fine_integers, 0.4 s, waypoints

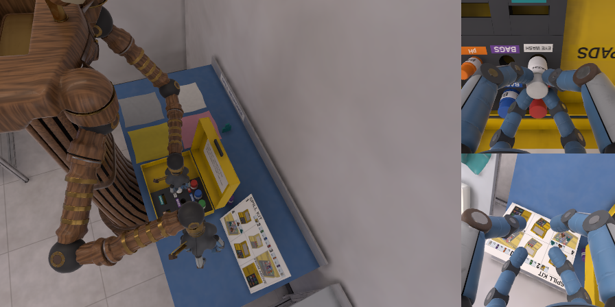R 359 -671 1288, 13 -22 -97, 28 94 -18, 52, tips 0 -36 179, 35 0 178, 0 36 179, -36 0 179. L 309 -243 951, 0 0 -100, -82 58 0, 23, tips 0 21 178, 23 0 178, 0 -22 178, -20 0 179. Base. Camera 289 -859 2392, 21 46 -86, 97 -24 11
35943,-67124,128842,3950,29432,-3106,5162,0,-3567,17887,3538,48,17850,34,3554,17890,-3601,-26,17861,30937,-24291,95069,-14444,27878,14,2329,0,2113,17814,2267,45,17802,-12,-2176,17826,-2026,-25,17862,0,0,0

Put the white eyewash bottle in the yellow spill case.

35954,-67030,128830,4000,29436,-3041,5161,0,-3598,17886,3593,48,17849,34,3544,17895,-3612,-34,17857,31179,-24144,94069,-14444,27878,0,890,0,808,17100,243,-60,16676,-51,-127,16681,166,-97,16567,2,-2,1
